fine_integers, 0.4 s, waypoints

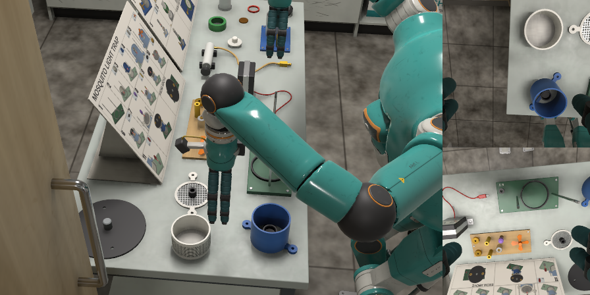R 410 -43 364, 0 1 -100, 4 100 1, 106, tips 0 -62 146, 12 61 147, -12 61 147. L 502 333 257, 0 0 -100, 0 -100 0, 113, tips 0 65 147, 12 -66 148, -12 -66 148. Base. Camera 443 1130 1140, 5 -72 -69, -100 -8 1
40987,-4312,36434,-625,-31402,-138,10606,0,-6243,14580,1152,6072,14695,-1151,6073,14695,50216,33256,25715,-31410,-12,34,11349,0,6460,14737,1152,-6599,14797,-1151,-6599,14797,0,0,0

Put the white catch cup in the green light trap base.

47214,-6806,28434,-1667,-31415,-340,7947,0,-5132,14584,1151,4282,14685,-1152,4282,14684,54533,29600,17715,-31423,-20,-2,10976,0,6435,14527,1151,-6245,14618,-1152,-6245,14618,27,-17,2
